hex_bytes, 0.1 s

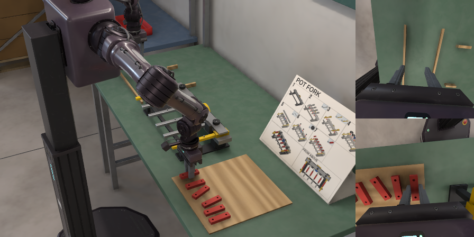R 16 1061 1255, 0 100 1, -41 0 91, 19. L -229 935 1993, -1 100 0, 91 0 41, 54. Base. Camera 1084, -1 55 84, 100 3 0

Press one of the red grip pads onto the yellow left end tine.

7EF85B7147FE7FD775FFF800800800800800800830800800800
